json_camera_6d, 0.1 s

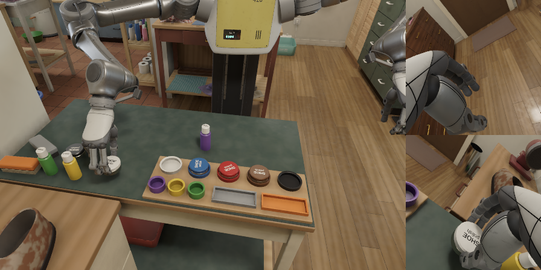R -258 73 721, 0 79 61, -14 60 -79, 49, tips 14 20 134, 26 84 136, 7 84 135, -11 46 60. L 551 -33 764, 0 78 63, -6 -63 78, 42, tips 14 -21 135, 25 -80 135, 7 -80 135, -12 -81 131. Base. Camera 1376, 0 -78 -63
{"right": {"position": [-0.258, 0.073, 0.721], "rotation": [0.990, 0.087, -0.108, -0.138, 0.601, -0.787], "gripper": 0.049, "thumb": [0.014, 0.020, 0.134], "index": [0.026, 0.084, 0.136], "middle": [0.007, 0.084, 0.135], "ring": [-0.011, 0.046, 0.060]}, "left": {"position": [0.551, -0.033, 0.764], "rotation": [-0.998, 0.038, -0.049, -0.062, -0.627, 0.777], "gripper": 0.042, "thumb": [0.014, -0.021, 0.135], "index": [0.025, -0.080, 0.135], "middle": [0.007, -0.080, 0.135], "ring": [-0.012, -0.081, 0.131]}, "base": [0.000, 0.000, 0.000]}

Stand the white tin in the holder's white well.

{"right": {"position": [-0.219, 0.060, 0.721], "rotation": [0.993, 0.074, -0.092, -0.118, 0.604, -0.788], "gripper": 0.034, "thumb": [0.014, 0.040, 0.130], "index": [0.025, 0.074, 0.134], "middle": [0.007, 0.075, 0.133], "ring": [-0.011, 0.046, 0.061]}, "left": {"position": [0.552, -0.033, 0.764], "rotation": [-0.998, 0.037, -0.049, -0.062, -0.627, 0.777], "gripper": 0.043, "thumb": [0.013, -0.021, 0.134], "index": [0.025, -0.080, 0.135], "middle": [0.007, -0.080, 0.135], "ring": [-0.012, -0.081, 0.131]}, "base": [0.000, 0.000, 0.000]}
